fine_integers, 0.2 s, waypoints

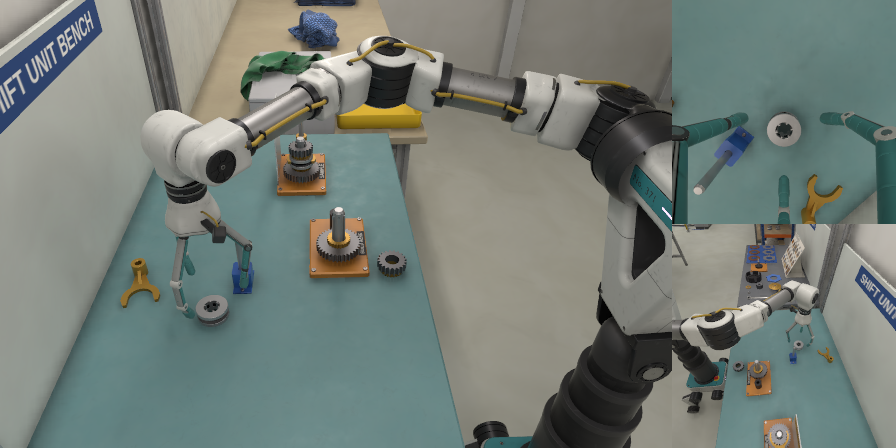R 728 -103 73, -1 0 -100, 98 18 -1, 107, tips 0 -60 199, 52 30 199, -53 30 199. Base. Camera 525 552 723, -2 -79 -62, -100 3 0
72803,-10276,7319,-20105,-24085,91,10750,0,-5984,19917,5178,3024,19912,-5253,3030,19941,0,0,0

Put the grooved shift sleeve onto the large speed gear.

72877,-10163,4975,-20158,-24129,-18,10784,0,-5966,19925,5211,3033,19911,-5258,3091,19943,3,-3,2
